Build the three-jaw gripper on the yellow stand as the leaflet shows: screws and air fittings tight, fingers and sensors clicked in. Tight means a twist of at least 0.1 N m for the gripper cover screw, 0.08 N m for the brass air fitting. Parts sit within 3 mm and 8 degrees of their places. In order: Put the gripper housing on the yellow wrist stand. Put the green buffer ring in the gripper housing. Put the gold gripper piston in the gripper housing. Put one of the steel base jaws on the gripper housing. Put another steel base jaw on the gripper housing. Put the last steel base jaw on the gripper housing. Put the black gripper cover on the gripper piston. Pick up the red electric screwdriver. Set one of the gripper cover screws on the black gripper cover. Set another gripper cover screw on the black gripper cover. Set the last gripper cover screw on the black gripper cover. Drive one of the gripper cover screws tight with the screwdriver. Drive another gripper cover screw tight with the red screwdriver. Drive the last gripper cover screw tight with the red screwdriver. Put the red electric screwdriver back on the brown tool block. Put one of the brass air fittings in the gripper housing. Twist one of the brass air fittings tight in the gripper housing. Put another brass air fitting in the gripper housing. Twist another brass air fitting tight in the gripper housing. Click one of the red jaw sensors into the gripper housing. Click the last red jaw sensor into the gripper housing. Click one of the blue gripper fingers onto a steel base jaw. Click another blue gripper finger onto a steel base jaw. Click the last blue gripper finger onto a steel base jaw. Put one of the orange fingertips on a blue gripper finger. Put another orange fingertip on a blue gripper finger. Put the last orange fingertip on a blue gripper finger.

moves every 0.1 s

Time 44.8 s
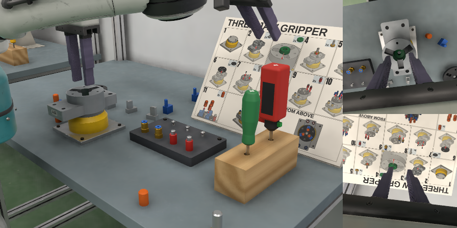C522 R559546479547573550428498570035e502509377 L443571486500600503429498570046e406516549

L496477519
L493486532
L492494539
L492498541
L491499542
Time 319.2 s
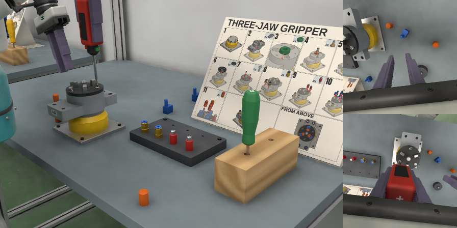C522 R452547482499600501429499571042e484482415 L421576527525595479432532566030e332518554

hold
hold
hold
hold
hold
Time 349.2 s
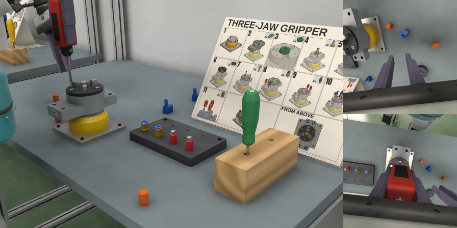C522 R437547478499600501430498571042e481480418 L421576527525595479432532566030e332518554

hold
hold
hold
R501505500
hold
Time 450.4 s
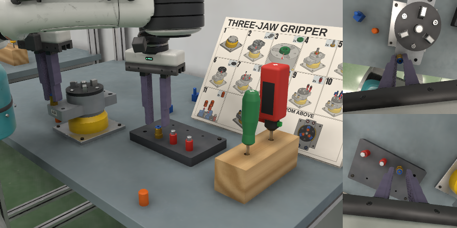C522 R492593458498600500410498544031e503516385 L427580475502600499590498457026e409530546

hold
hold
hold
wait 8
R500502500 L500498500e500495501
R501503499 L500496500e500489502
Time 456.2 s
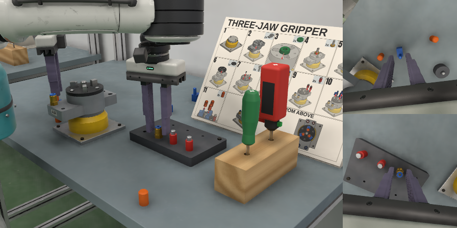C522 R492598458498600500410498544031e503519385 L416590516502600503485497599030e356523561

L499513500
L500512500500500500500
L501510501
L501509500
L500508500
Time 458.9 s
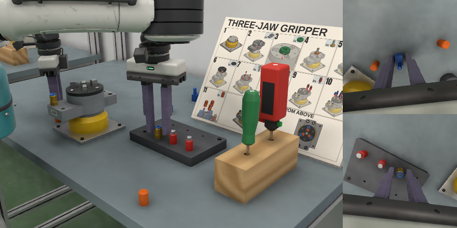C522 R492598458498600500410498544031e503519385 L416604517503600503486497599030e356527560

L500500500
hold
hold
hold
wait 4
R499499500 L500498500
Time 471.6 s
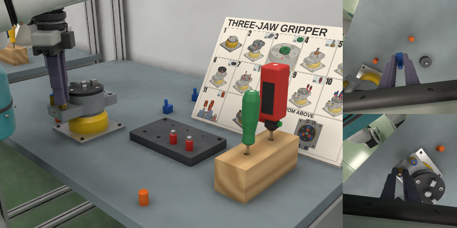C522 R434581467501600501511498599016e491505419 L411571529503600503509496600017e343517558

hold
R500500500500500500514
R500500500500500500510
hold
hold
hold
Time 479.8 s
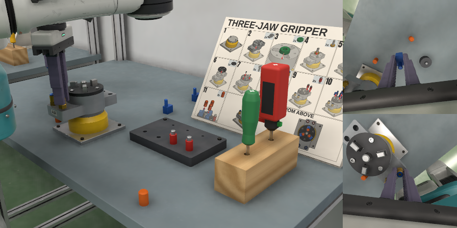C522 R434581467499600497489497401016e492514419 L411571529503600503509496600017e343517558

R500500500500506499500
R500500500500521499500
R500500500500534500500
R500500500500539500500
R500500500500540500500
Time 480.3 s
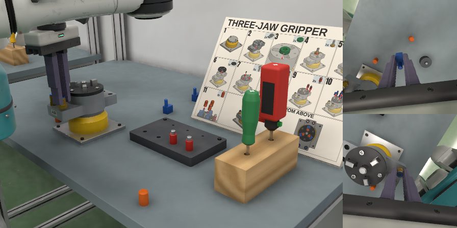C522 R434581467499600498448497415016e492514420 L411571529503600503509496600017e343517558

R500500500500540500500
R500500500500539500500
R500500500500539500500
R500500500500539500500
R500500500500540499500
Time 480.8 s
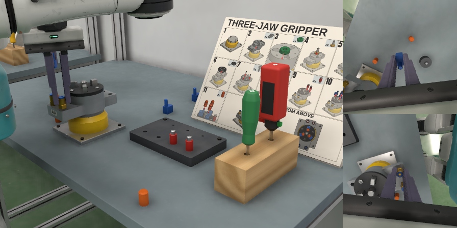C522 R434581467497600499404497473016e492514419 L411571529503600503509496600017e343517558

R500500500500540499500
R500500500500539500500
R500500500500539500500
R500500500500540500500
R500500500500540500500
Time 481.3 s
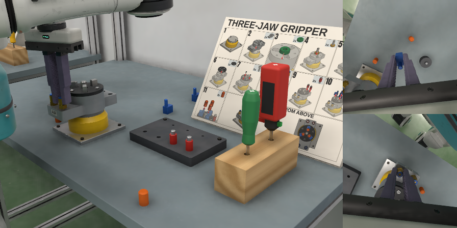C522 R434581467498600501411498546016e492513419 L411571529503600503509496600017e343517558

R500500500500539500500
R500500500500539500500
R500500500500540500500
R500500500500540499500
R500500500500539499500
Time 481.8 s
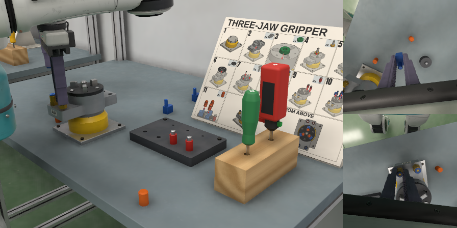C522 R434581467500600502466498594016e492513419 L411571529503600503509496600017e343517558

R500500500500539500500
R500500500500533500500
R500500500500518500500
hold
hold
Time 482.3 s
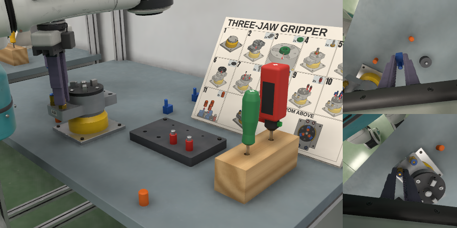C522 R434581467501600502511498599016e492512419 L411571529503600503509496600017e343517558

R500500500500500500515
R500500500500500500510
hold
hold
hold
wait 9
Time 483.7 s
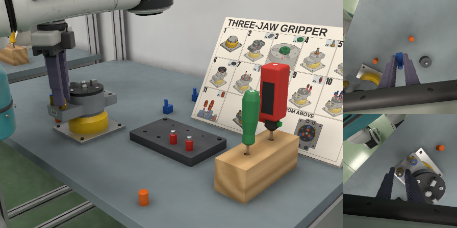C522 R434581467501600502511498599026e492512419 L411571529503600503509496600017e343517558

R500500500500495500500
R500500500500483500500
R500500500500474500500
R500500500500470500500
R500500500500469500500
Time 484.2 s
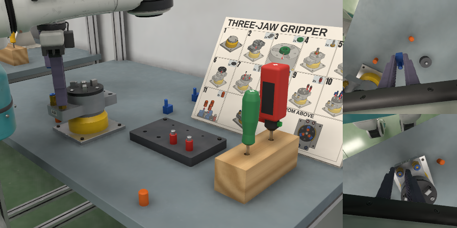C522 R434581467500600502471498596026e492513419 L411571529503600503509496600017e343517558

R500500500500469501500
R499500500500470501500
R500500500500470500500
R500500500500469500500
R499500500500469500500
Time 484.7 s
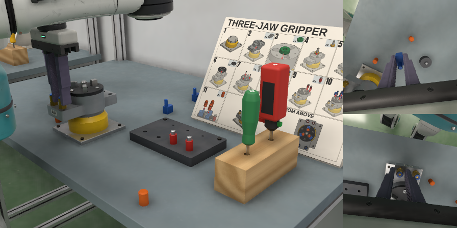C522 R434581467498600501423498564026e492515419 L411571529503600503509496600017e343517558

R500500500500470500500
R500500500500470500500
R500500500500469500500
R500500500500469500500
R500500500500470500500
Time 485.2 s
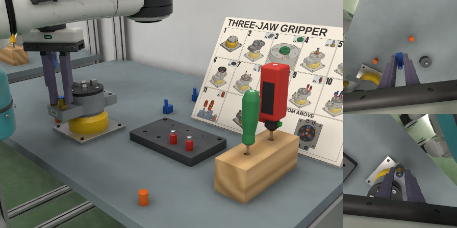C522 R434581467498600500401498512026e492516419 L411571529503600503509496600017e343517558

R500500500500470500500
R500500501500469500500
R500500501500469500500
R500500500500470500500
R500500499500470500500
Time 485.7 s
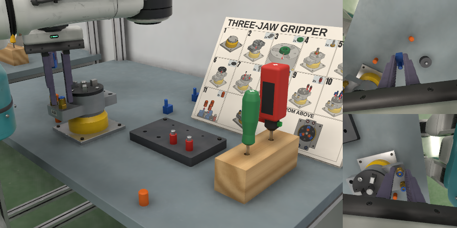C522 R434581467498600499411498455026e492516420 L411571529503600503509496600017e343517558

R500500499500469500500
R501500500500469500500
R501500500500470500500
R501500500500470500500
R500500500500469500500
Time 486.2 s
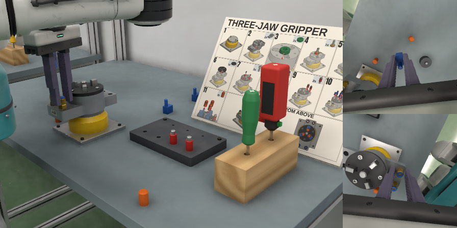C522 R434581467499600498450497413026e492517420 L411571529503600503509496600017e343517558

R500500500500469500500
R500500500500470500500
R500500500500475500500
R500500500500486500500
hold
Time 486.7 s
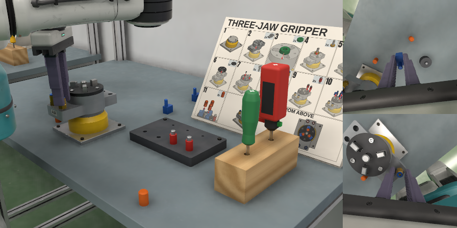C522 R434581467500600497489497401026e492518420 L411571529503600503509496600017e343517558

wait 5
R500500501500500500493
hold
hold
R500500500500500500504
R500500500500500500493
hold
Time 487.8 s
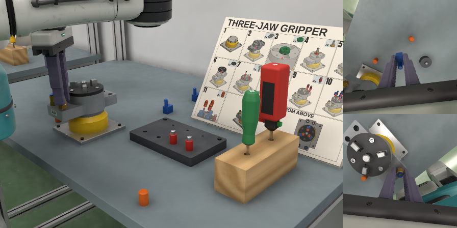C522 R434581467500600497489497401020e492518420 L411571529503600503509496600017e343517558

hold
R500500500500500500504
R500500500500500500504
hold
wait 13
R500500500500506500500
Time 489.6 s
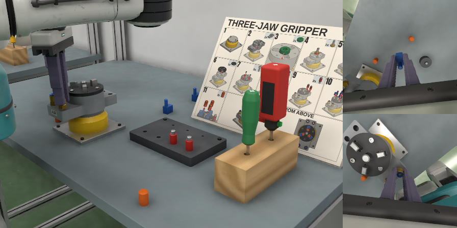C522 R434581467500600497488497401016e492518420 L411571529503600503509496600017e343517558

R500500500500522500500
R500500500500534500500
R500500500500539500500
R500500500500540500500
R500500500500539500500
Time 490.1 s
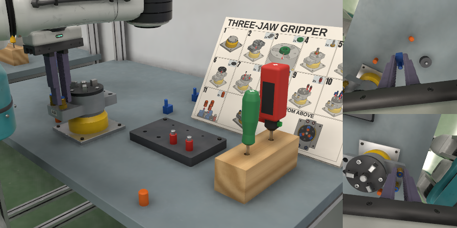C522 R434581467498600498430497429016e492518420 L411571529503600503509496600017e343517558

R500500500500539500500
R500500501500540499500
R500500501500540499500
R500500501500539500500
R500500500500539500500
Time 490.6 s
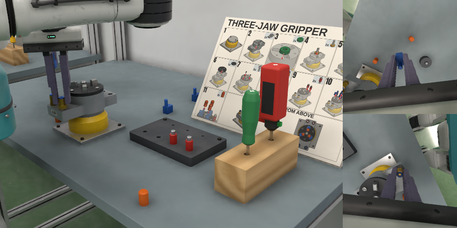C522 R434581467498600499400498495016e492518420 L411571529503600503509496600017e343517558

R500500500500540500500
R500500500500540500500
R500500500500539499500
R500500500500539499500
R500500500500539500500
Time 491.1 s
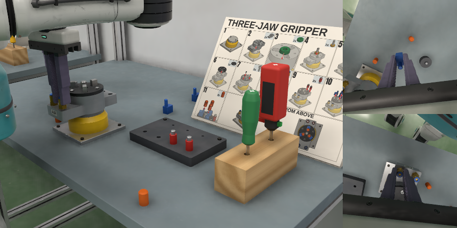C522 R434581467498600501423498564016e492518420 L411571529503600503509496600017e343517558

R500500500500540500500
R500500500500540499500
R500500500500539499500
R500500500500539500500
R500500500500540500500
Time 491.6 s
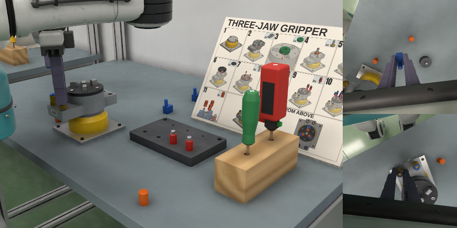C522 R434581467500600501488499599016e492518420 L411571529503600503509496600017e343517558

R500500500500533500500
R500500500500518500500
hold
hold
R500500500500500500515
R500500500500500500510
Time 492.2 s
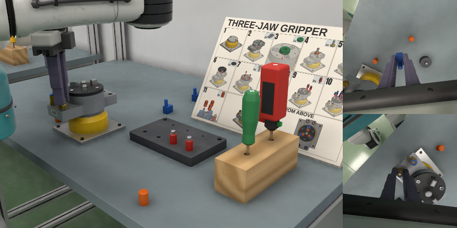C522 R434581467500600501512499599016e492518419 L411571529503600503509496600017e343517558

hold
hold
hold
hold
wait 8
R500500500500495500500
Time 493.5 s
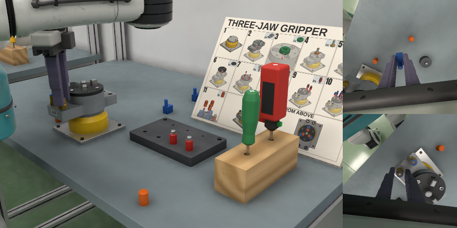C522 R434581467500600501511499599026e492518419 L411571529503600503509496600017e343517558

R500500500500483500500
R500500500500474500500
R500500500500470500500
R500500500500469500500
R500500500500469501500
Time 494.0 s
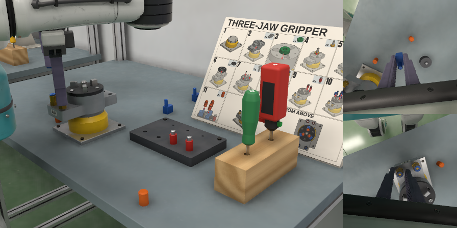C522 R434581467499600501466499594026e492519420 L411571529503600503509496600017e343517558

R500500500500470501500
R500500500500470500500
R500500500500469500500
R500500500500469500500
R500500500500470500500
